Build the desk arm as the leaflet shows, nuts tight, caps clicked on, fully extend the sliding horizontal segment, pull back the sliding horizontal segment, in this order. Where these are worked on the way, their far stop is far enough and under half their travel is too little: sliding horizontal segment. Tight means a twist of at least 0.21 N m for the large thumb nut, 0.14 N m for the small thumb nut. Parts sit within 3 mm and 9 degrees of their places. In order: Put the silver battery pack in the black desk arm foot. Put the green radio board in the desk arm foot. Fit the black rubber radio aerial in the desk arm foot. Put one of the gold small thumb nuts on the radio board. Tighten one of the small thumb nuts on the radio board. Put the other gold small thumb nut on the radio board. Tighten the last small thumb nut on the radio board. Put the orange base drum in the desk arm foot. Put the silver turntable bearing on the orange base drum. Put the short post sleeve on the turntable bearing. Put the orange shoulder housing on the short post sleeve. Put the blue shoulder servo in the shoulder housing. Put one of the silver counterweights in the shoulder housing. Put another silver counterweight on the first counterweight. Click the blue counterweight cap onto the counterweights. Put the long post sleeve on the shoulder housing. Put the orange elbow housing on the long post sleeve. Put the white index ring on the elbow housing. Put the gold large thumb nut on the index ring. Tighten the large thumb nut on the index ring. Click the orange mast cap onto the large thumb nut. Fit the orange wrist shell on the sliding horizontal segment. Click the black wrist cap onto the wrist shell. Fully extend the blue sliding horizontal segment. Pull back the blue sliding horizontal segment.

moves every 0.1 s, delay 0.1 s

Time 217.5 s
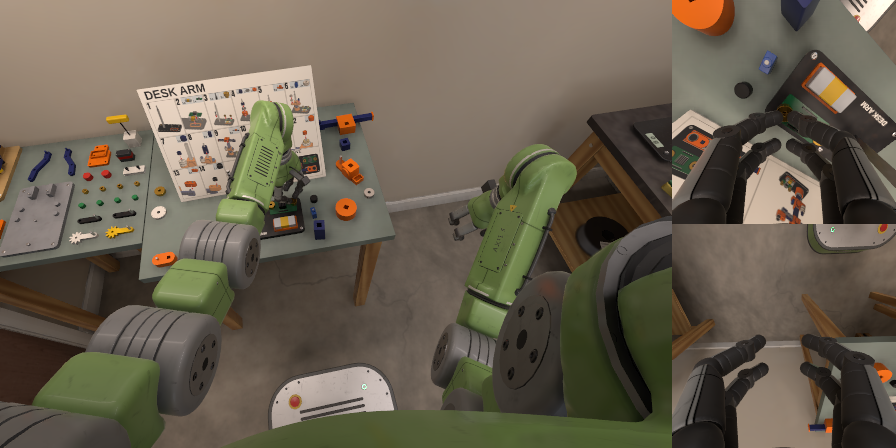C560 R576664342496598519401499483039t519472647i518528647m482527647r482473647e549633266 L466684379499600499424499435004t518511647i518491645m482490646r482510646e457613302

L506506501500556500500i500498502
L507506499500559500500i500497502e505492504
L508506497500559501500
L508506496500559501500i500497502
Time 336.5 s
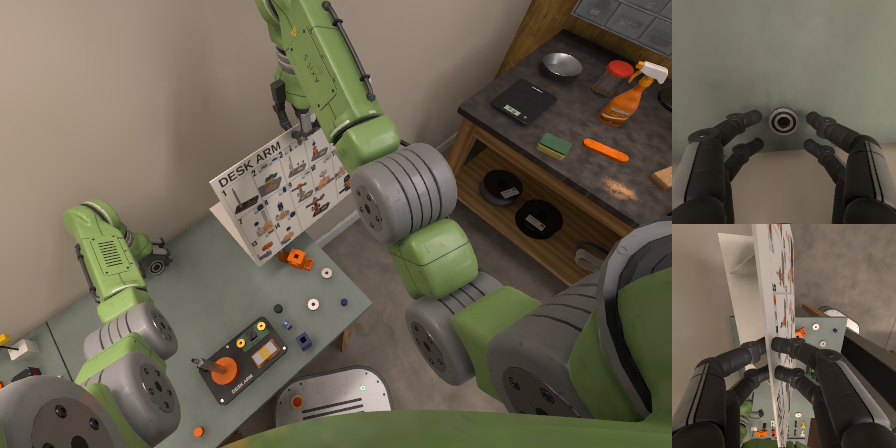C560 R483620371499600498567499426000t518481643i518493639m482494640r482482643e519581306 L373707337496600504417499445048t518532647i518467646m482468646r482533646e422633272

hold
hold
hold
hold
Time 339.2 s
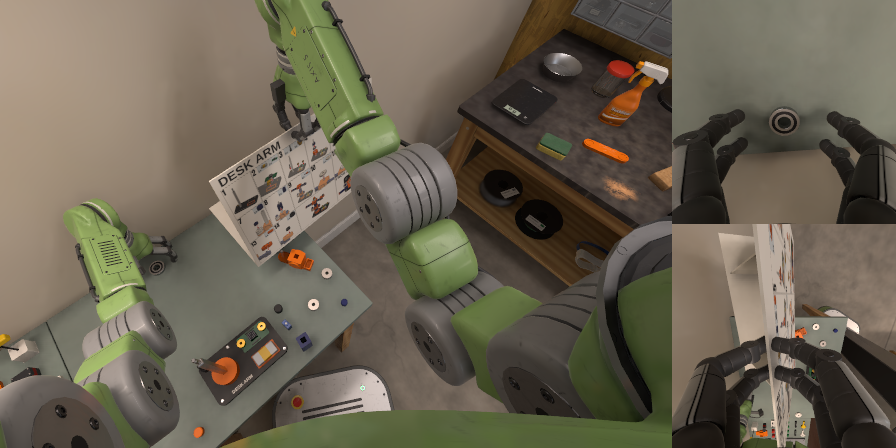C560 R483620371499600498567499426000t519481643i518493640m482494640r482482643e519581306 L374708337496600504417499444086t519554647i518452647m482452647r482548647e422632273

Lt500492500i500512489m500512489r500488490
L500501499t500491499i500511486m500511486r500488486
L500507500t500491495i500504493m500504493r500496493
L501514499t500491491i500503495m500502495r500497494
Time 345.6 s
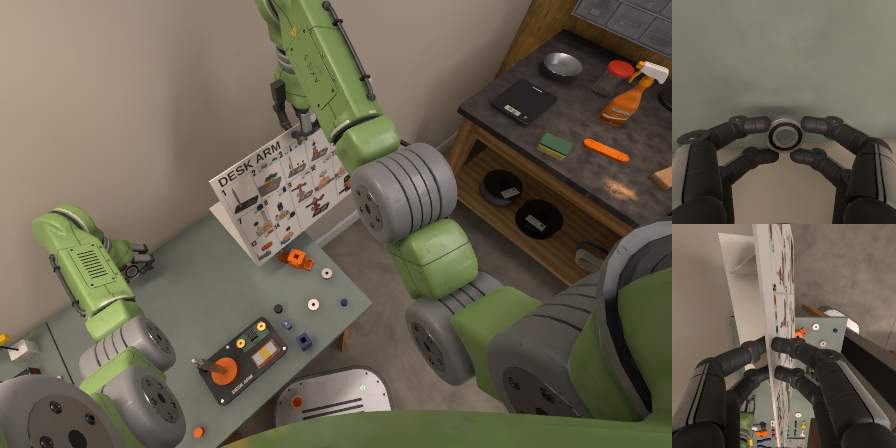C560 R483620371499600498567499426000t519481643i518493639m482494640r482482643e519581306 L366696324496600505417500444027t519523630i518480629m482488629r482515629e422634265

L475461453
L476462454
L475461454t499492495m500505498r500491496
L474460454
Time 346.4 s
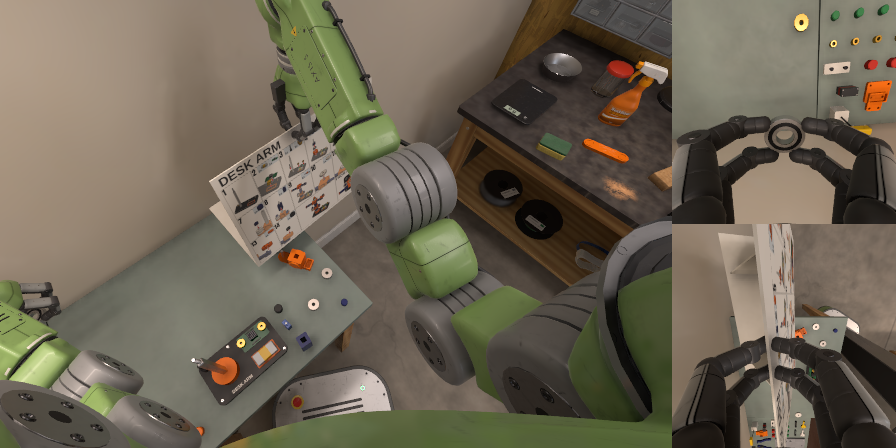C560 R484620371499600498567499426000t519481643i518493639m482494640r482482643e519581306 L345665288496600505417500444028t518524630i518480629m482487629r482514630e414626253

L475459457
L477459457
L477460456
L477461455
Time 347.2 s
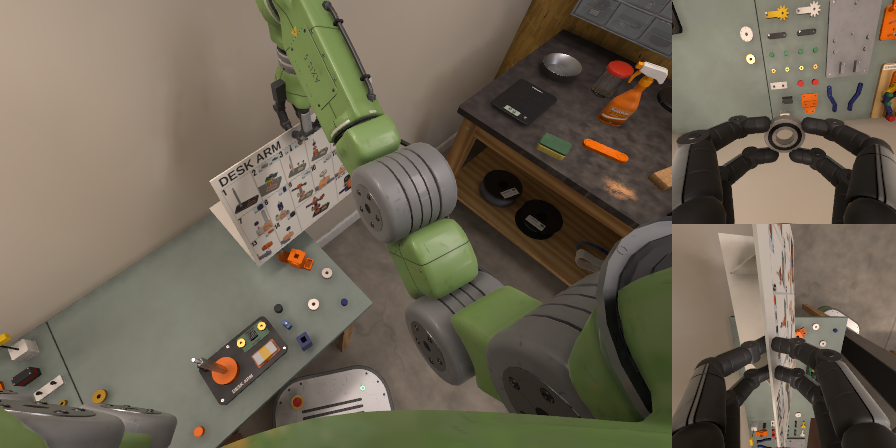C560 R484620372499600498567499426000t519481643i518493639m482494640r482482643e520581306 L325635255497600504417500444028t518524630i518480629m482487629r482514630e398601243

L493488486
L499495495
hold
hold
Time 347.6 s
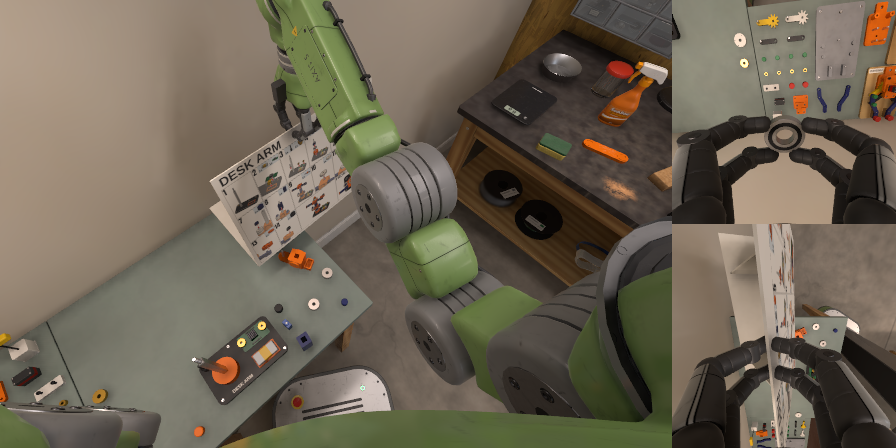C560 R484620372499600498567499426000t519481643i518493639m482494640r482482643e520581307 L323632252497600504417500444028t518524630i518480629m482487629r482514630e397598242

hold
Lt500490494m500506498r500492495
R497498494
R490498487
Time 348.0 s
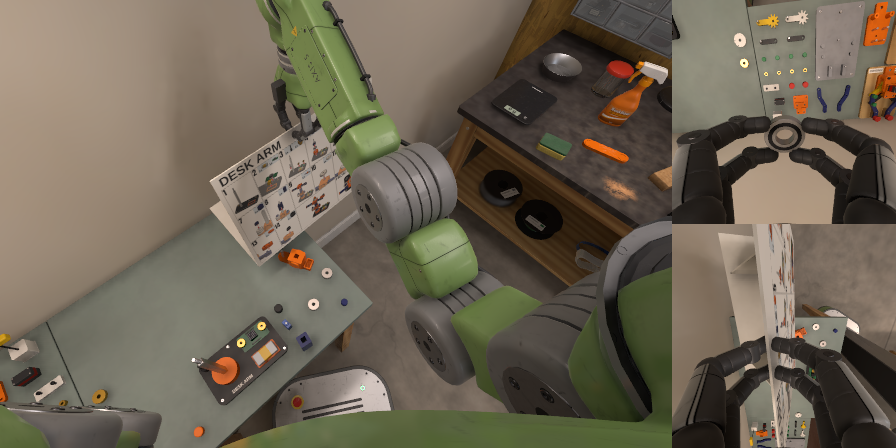C560 R483620371499600498567499426000t519481643i518493639m482494640r482482643e519581306 L322632252497600504417499444028t518524630i518479629m482487630r482514630e396598242

R480499479
R472499471
R467499465
R465499462
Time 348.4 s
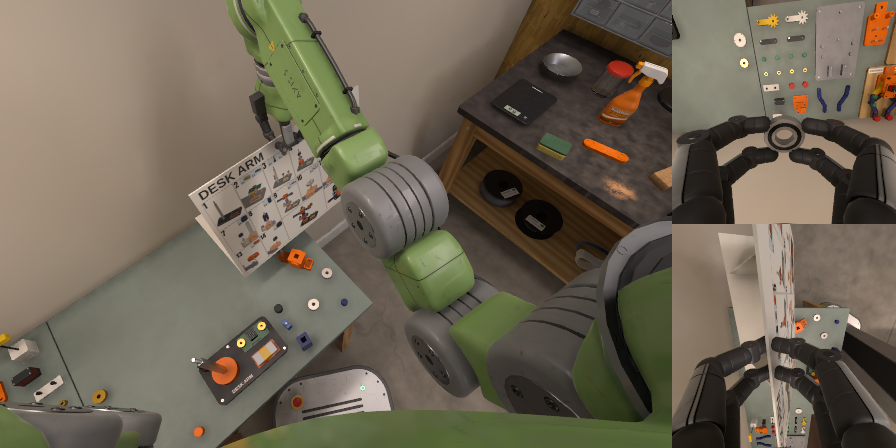C560 R472620361499600498567500426000t519481643i518493639m482494640r482482643e515582300 L322632252497600504417499444029t518524629i518479629m482487630r482513630e397598242

R464498462500500500500
R464498462
R463498462
R462500463
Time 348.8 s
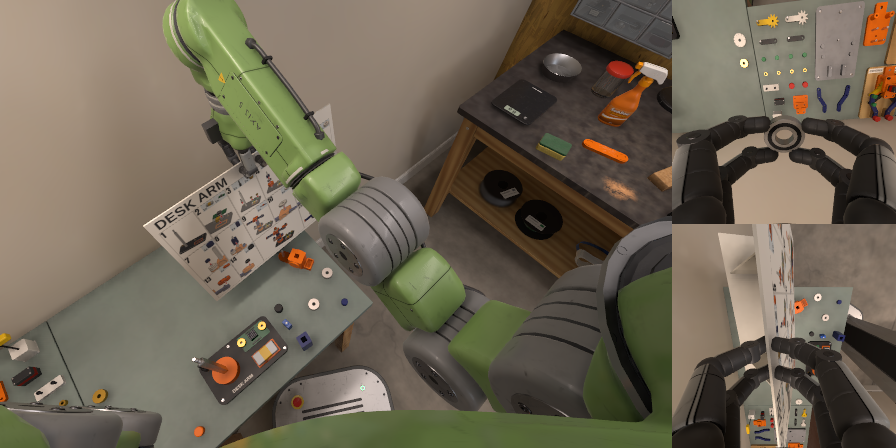C560 R457620346499600498567499426000t519481643i518493639m482494640r482482643e509583294 L323632252497600504417499444029t518524629i518479629m482487630r482513630e397598242

R462499463
R463498463
R463497463
R463498463500500500500
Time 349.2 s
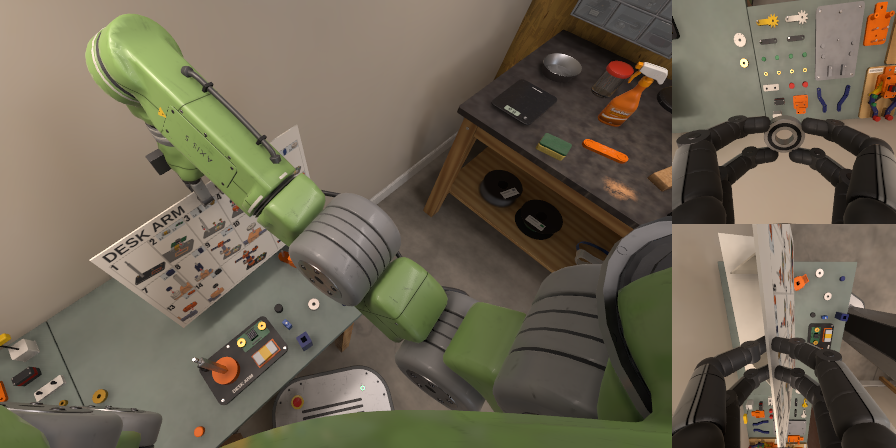C560 R441620331500600498567499426000t519481643i518493639m482494640r482482643e501584289 L323632252497600504417499444029t518524629i518479629m482487630r482513630e397598242

R463498462
R463497461e475495487
R464497461e476494487
R464497462e476494487
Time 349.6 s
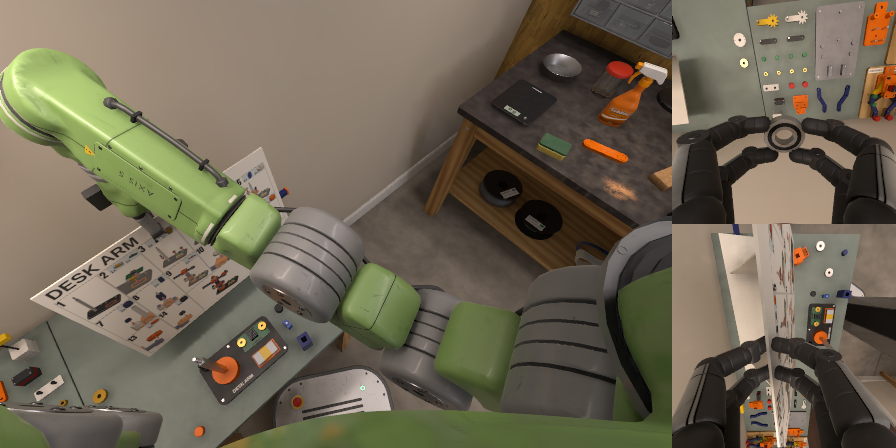C560 R425620316501600498567498426000t519481643i518493639m482494640r482482643e491582283 L323633252497600504417499444029t518524629i518479629m482487630r482513630e397599242

R467505465e475503488 Le498499500
R471518470
R481532480t499520491i501476481m501475480r501535480e489518492
R493541490i501477481m501475480r501535480
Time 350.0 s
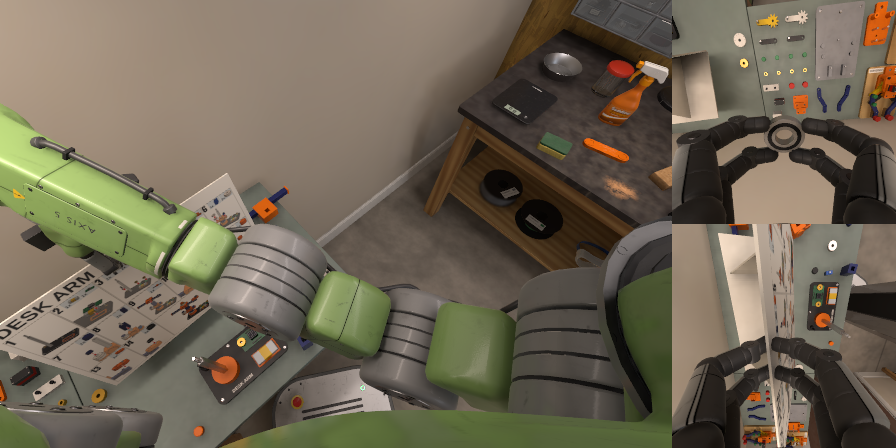C560 R413626304501600498567498426000t518481643i518493640m482494640r482482643e483584279 L323631252497600504417499444029t518524629i518479629m482487630r482513630e398597243

R501541497i501476481m501475480r501535480
R504534500i501477481m501475479r501535480
R502522501i501477482m501475480r501535480
R501513501i501477481m501475480r501535480
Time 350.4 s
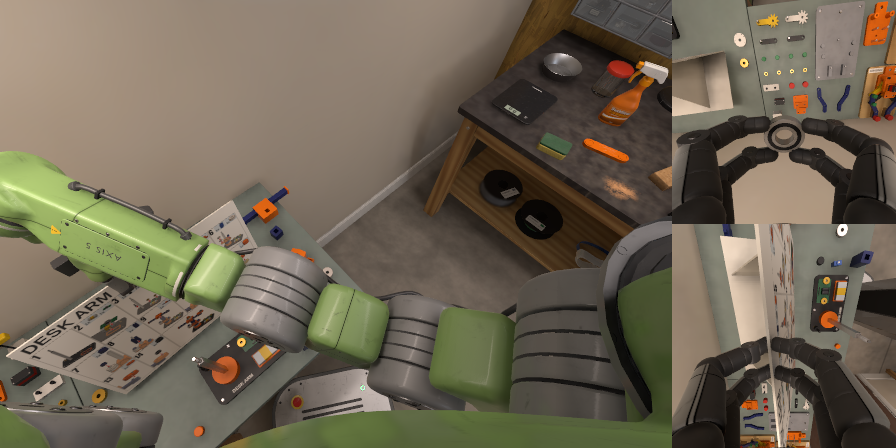C560 R412641303500600498567498426000t517481643i518493639m482494640r482482644e484594278 L323632252497600504417499444029t518524629i518479629m482487630r482513630e397597242

R501508499 Li499511496m499506497r499493496
R501506499
R501504499
R502505499t501520490i501477482m501475479r501535479
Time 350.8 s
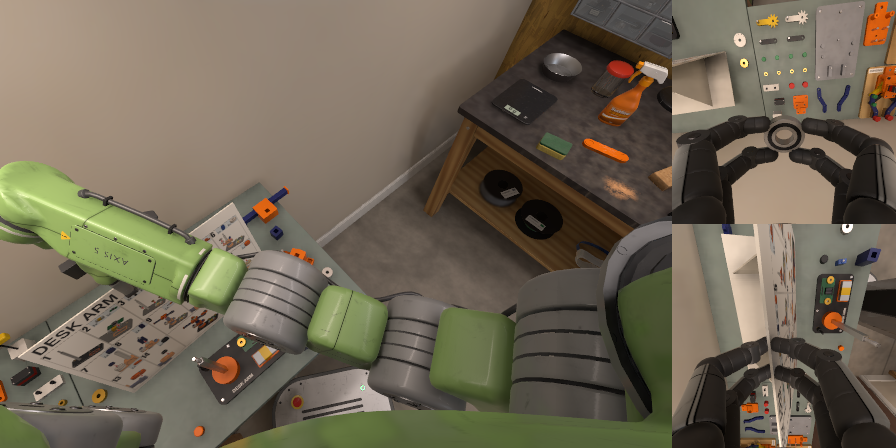C560 R411643304500600499567499426000t517481643i518493639m482494640r482482644e484595278 L323632252497600504417499444029t518524629i518479629m482487630r482513630e397597243

hold
R503505498
hold
Ri501478483m501475480r501535479
hold
R502498499500500500500
hold
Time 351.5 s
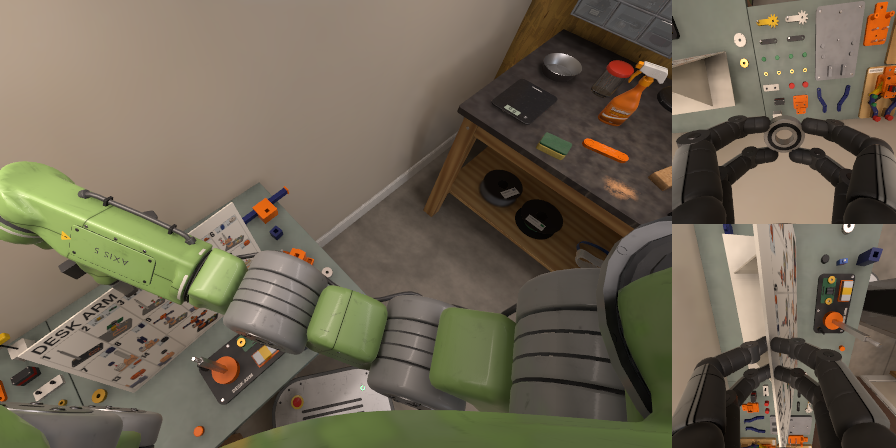C560 R411643304499600499567500426000t518480643i518493639m482494640r482482644e483595278 L323632252497600504417499444029t518524629i518479629m482487630r482513630e397598243

hold
hold
R502499499
R502498499 Li499511496m499506497r499493496
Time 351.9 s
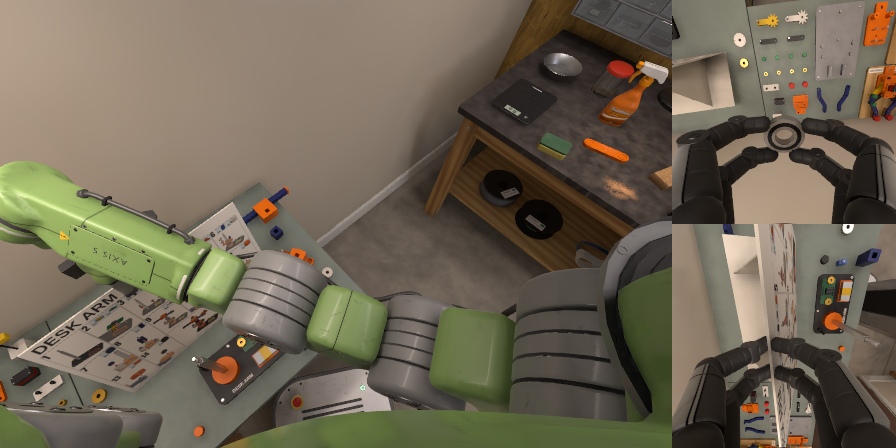C560 R411643304500600499567499426000t518481643i518493639m482494640r482482644e484595278 L323632252497600504417499444029t518524629i518479629m482487630r482513630e397597242

Li499511496m499506497r499493496
Li499511496m499506497r499494496
Li499511496m499506497r499494496
R502500499t500516493i501481487m501479485r501529485 Li499511496m499506497r499494496
R502503498t500506498i500492496m500491495r500512496 Li499511496m499506497r499494496
R503506497499500500500t500499500i500501500m500501500r500500501 Li499511496m499506497r499494496
R503507497t500499500r500499500 Li499511496m499506497r499494496
Rt500499499i500502500m500502500r500499499 Li499511496m499506497r499494496
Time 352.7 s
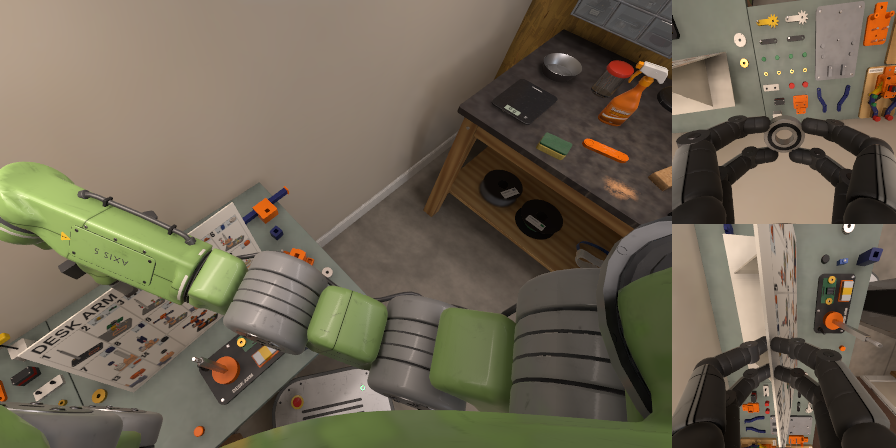C560 R411643304500600499567499426000t518478644i518493639m482495640r482480645e484596278 L323632252497600504417499444029t518524629i518479629m482487630r482513630e397598242

Rt500499499i500503500m500503500r500499499 Li499511496m499506497r499494496
Rt500495501i500508502m500508502r500496500 Li499511496m498506497r499494496
Rt500485503i500524505m500524505r500487502 Li499511496m498506497r498494496
Rt500485503i500532506m500531506r500484502 Li498511496m498506497r498494496
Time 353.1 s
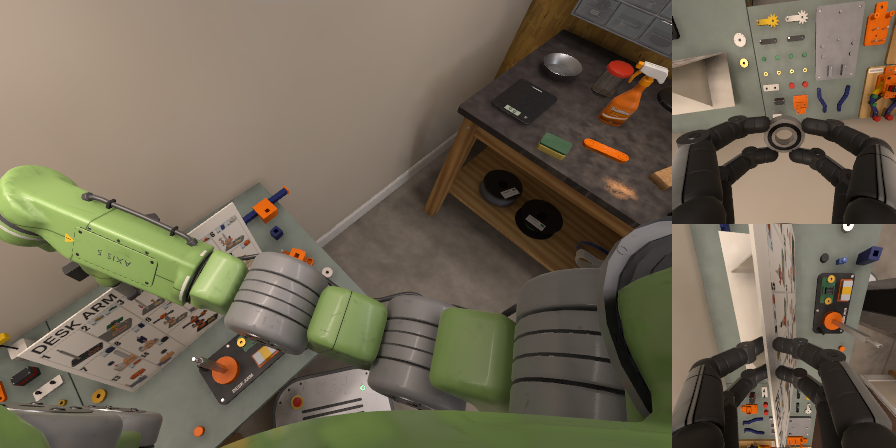C560 R412645303500600498567499426009t518474644i518500641m482501641r482476644e484596278 L323632252497600504417499444029t518524629i518479629m482487630r482513630e397597242

R503499499i500527504m500526504r500485501 Li498511496m498506497r498494496
Rt501498501i500517503m500516502r500490501 Li498511496m498506497r498494496
Ri500508501r500496500 Li498511496m498506497r498494496
Rt501500500i500504500m500504500r500504500 Li498511496m498506497r498494496
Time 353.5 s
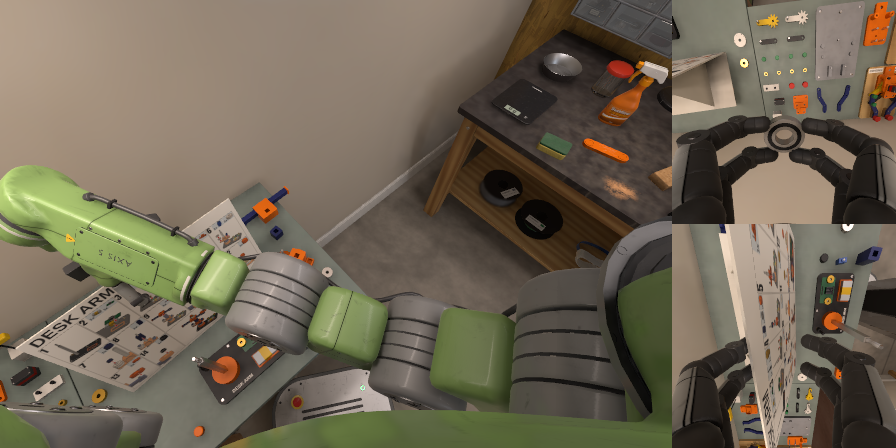C560 R412645303500600498567499426053t518461647i518530646m482530646r482459647e484596278 L323632252497600504417499444029t518524629i518479629m482487630r482513630e397597242

R501500499t500499500i500502500m500502500r500505500 Li498511496m498506497r498494496
R501502499r500505500 Li498511496m498506497r498494496
R499507502501500501500r500505500 Li498511496m498506497r498494496
R496513506501500502500t500508499i500490498m500490498r500510499 Li498511496m498506497r498494496
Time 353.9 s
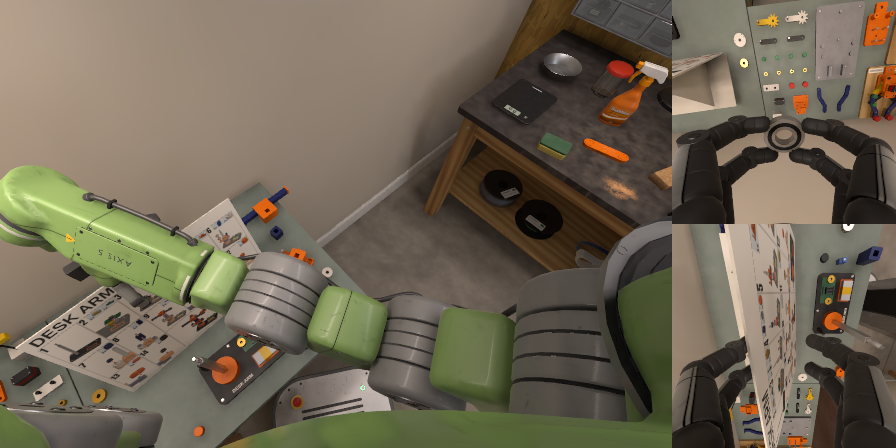C560 R411646303500600498567499426056t519461647i518533646m482532646r482463646e484597278 L323632252497600504417499444029t518524629i518479629m482487630r482513630e397597242

R492514510502500504500t500518497i500476494m500476494r500524495 Li498511496m498506497r498494496
R490511512504500504500t500526493i500466487m500466487r500534488 Li498511496m498506497r498494496
R489509513505500504500t500498501i500511502m500511502r500494501 Li498511496m498506497r498494496
R488509512505500505500t500488503i500522506r500480505 Li498511496m498506497r498494496
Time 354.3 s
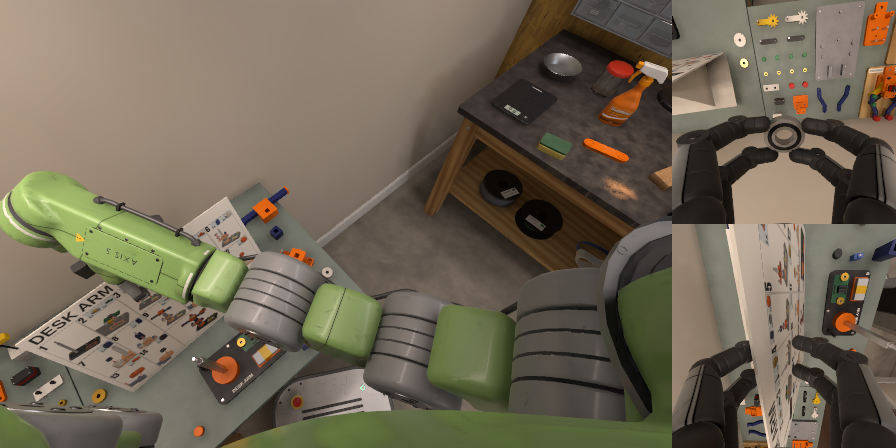C560 R408651308496600502567504426009t519482642i518507639m482507639r482489640e482599280 L323632252497600504417499444029t518524629i518479629m482487630r482513630e397597242

R491508510504500505500m500525507r500473507 Li498511496m498506497r498494496
R494506507503500504500m500510502r500486502 Li498511496m498506497r498494496
R496504505r500499500 Li498511496m498506497r498494496
R497503504502500502500r500504499 Li498511496m498506497r498494496
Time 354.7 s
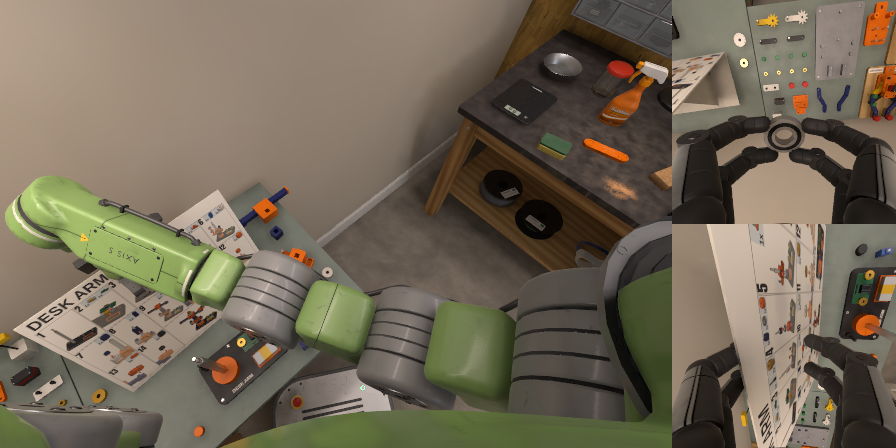C560 R403655312492599506566510426049t519466646i518532647m482533647r482461648e481600281 L323632252497600504417499444029t518524629i518479629m482487630r482513630e397597242

R497502504502500502500r500505499 Li498511496m498506497r498494496
R498504504502500502500 Li498511496m498506497r498494496
R498503504502500502500 Li498511496m498506497r498494496
R498503503502500502500 Li498511496m498506497r498494496
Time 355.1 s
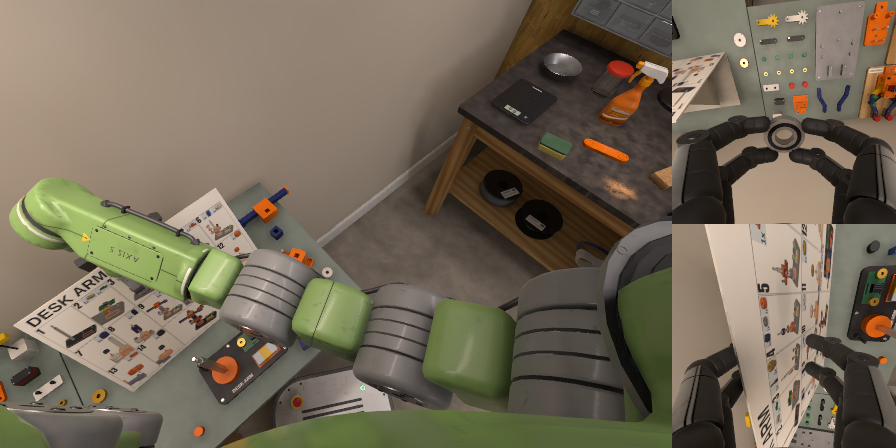C560 R402656315490599509566513426050t519466646i518532647m482533647r482466647e481600281 L323632252497600504417499444029t518524629i518479629m482487630r482513630e397597242

R496500505 Li498511496m498506497r498494496
R494498508 Li498511496m498506497r498494496
R493494509t499501501 Li498511496m498506497r498494496
R494492507 Li498511496m498506497r498494496
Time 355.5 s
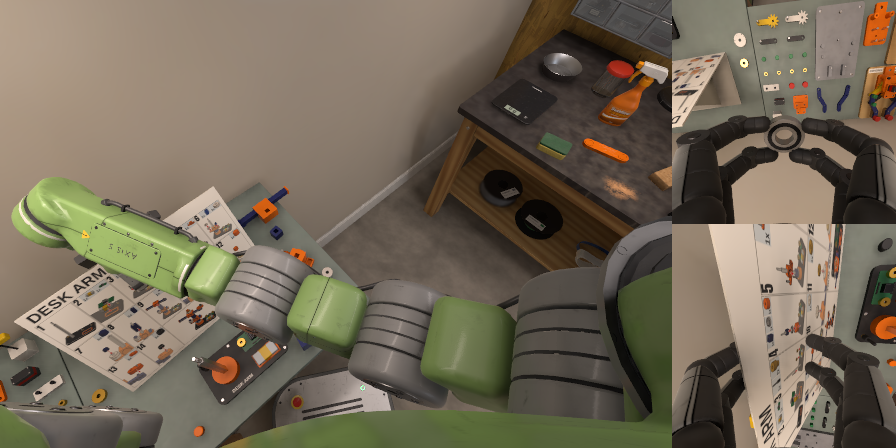C560 R399657318489599510566515426050t519466647i518532647m482533647r482466647e478597283 L323632252497600504417499444029t518524629i518479629m482487630r482513630e397597242

R496488504 Li498511496m498506497r498494496
R498484503t500501500 Li498511496m498506497r498494496
R500479501 Li498511496m498506497r498494496
R501475500t501500499 Li498511496m498506497r498494496
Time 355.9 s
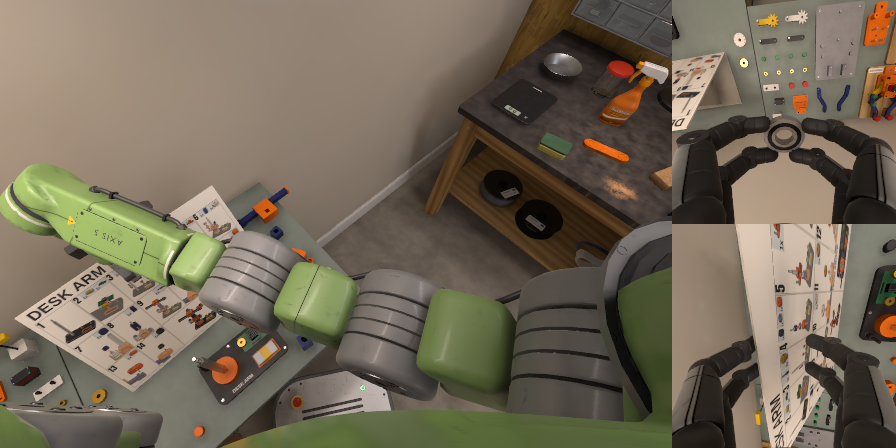C560 R397652320488599510566515426049t518467647i518532647m482533647r482466647e476592284 L323632252497600504417499444029t518524629i518479629m482487630r482513630e398597242

R501475500 Li498511496m498506497r498494496
R502477500 Li498511496m498506497r498494496
R502485500 Li498511496m498506497r498494496
Li498511496m498506497r498494496
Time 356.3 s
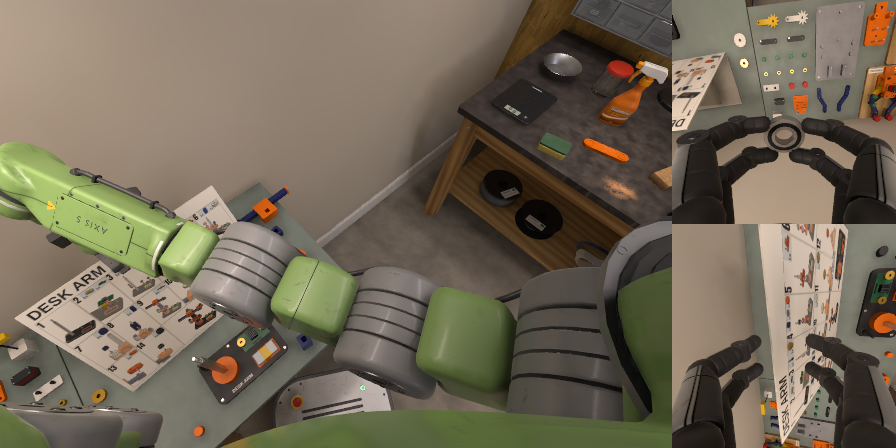C560 R396642320488599510566516426049t519467646i518532647m482533647r482466647e476589285 L323632252497600504417499444029t518524629i518479629m482487630r482513630e397597242

Li498511496m498506497r498494496
Li498511496m498506497r498494496
Li498511496m498506497r498494496
Li498511496m497506497r498494496
R503499498 Li498511496m497506497r498494496
Li498511496m497506497r497494496
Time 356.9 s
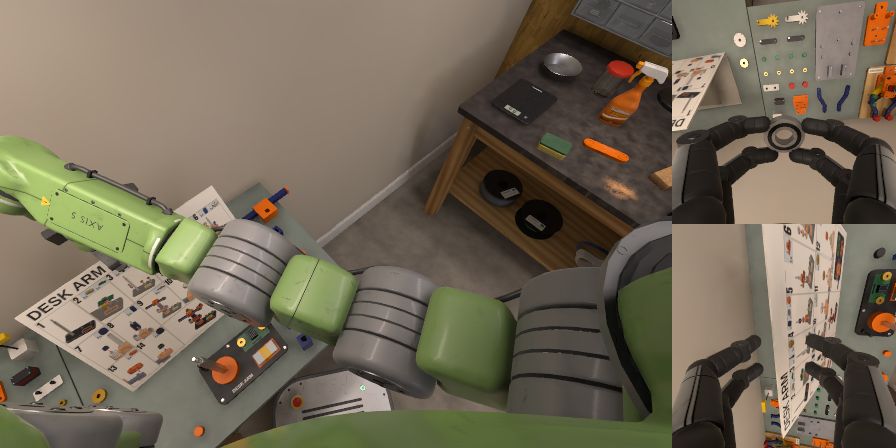C560 R396642320488599510566515426049t519467646i518532647m482533647r482466647e476589285 L323632252497600504417499444029t518524629i518479629m482487630r482513630e397597242

Li498511496m497506497r497494496
Li498511496m497506497r497494496
Li498511496m497506497r497494496
Li497511496m497506497r497494496
R507499502 Li497511496m497506497r497494496
R517498507 Li497511496m497506497r497494496
R529497514 Li497511496m497506497r497494496
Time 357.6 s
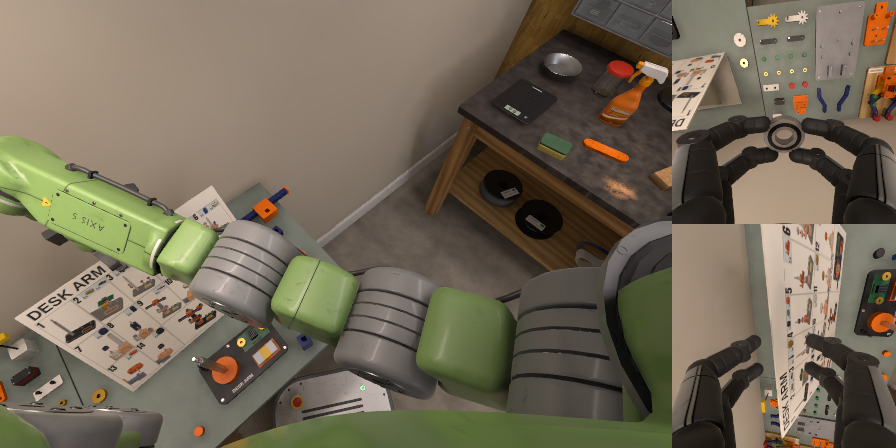C560 R398642321488599510566515426049t519467646i518532647m482533647r482466647e478591285 L323632252497600504417499444029t518524629i518479629m482487630r482513630e398597242

R539496522 Li497511496m497506497r497494496
R547496527 Li497511496m497506497r497494496
R551496530 Li497511496m497506497r497494496
R552496531 Li497511496m497506497r497494496
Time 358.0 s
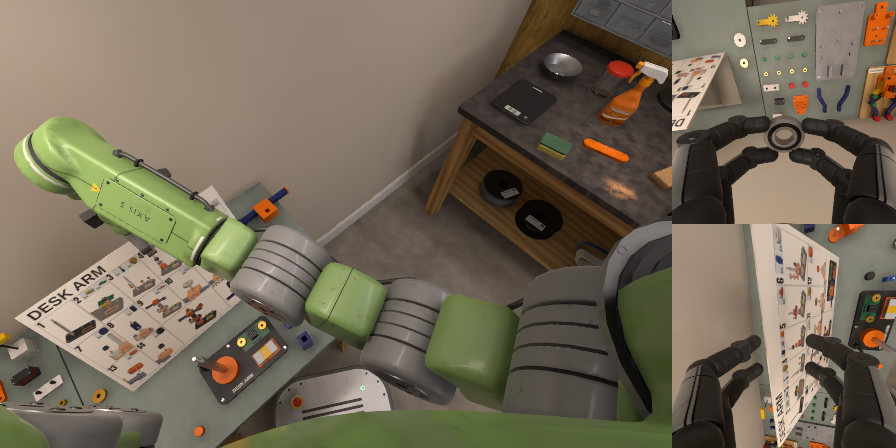C560 R413641330487599510566516427049t519467646i518532647m482533647r482466647e490599288 L323632252497600504417499444029t518524629i518479629m482487630r482513630e397597242

R552496532 Li497511496m497506497r497494496
R553496531 Li497511496m497506497r497494496
R554496531 Li497511496m497506497r497494496
R554495531 Li497511496m497506497r497494496
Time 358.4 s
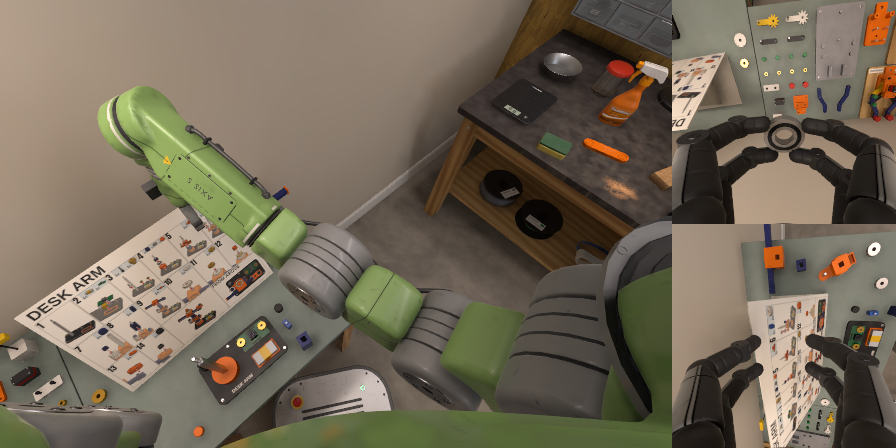C560 R434639343487599510566516427049t519467646i518532647m482533647r482466647e502603292 L323632252497600504417500444029t518524629i518479629m482487630r482513630e397597242

R554495532 Li497511496m497506497r497494496
R553495532 Li497511496m497506497r497494496
R552495531 Li497511496m497506497r497494496
R552495531 Li497511496m497506497r497494496
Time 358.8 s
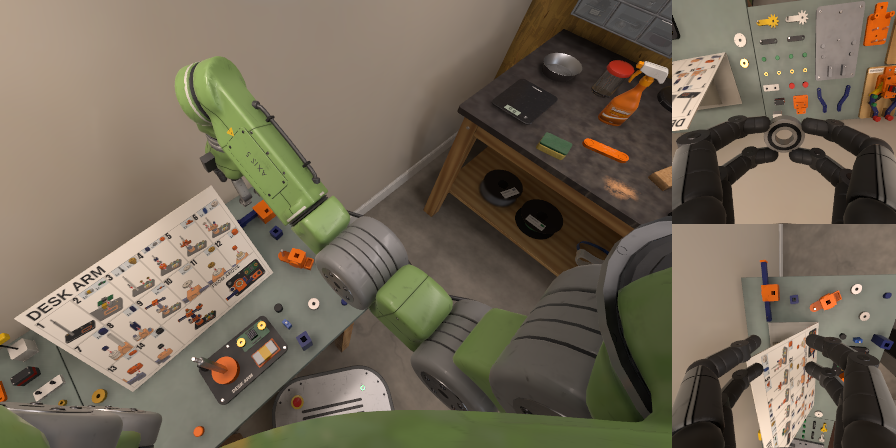C560 R455637356487599510566516427049t519467646i518532647m482533647r482466647e512604296 L323632252497600504417499444029t518524629i518479629m482487630r482513630e397597242

R552494532 Li497511496m497506497r497494496
R554494532 Li497511496m497506497r497494496
R554493532 Li497511496m497506497r497494496
R554494531e521489514 Li497511496m497506497r497494496e499501500
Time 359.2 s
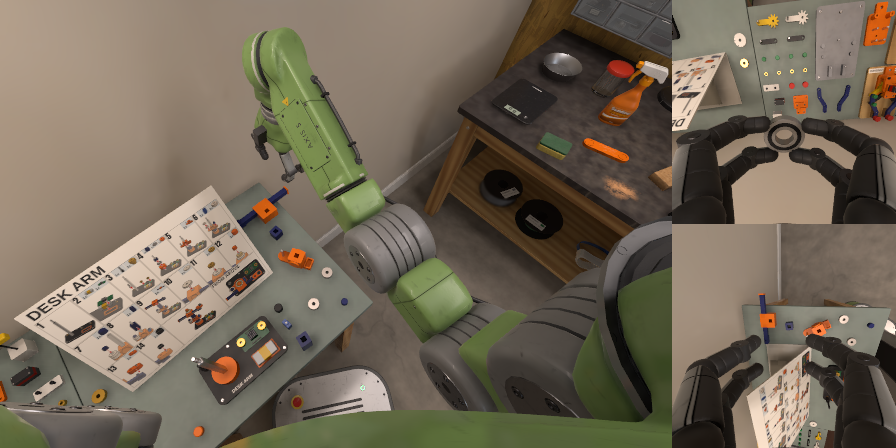C560 R476635370488599510566516427049t519467646i518532647m482533647r482466647e522602301 L323632252497600504417499444029t518524629i518479629m482487630r482513630e397597242

R554493531 Li497511496m497506497r497494496
R554494531 Li497511496m497506497r497494496
R554496531 Li497511496m497506497r497494496
R551495530 Li497511496m497506497r497494496
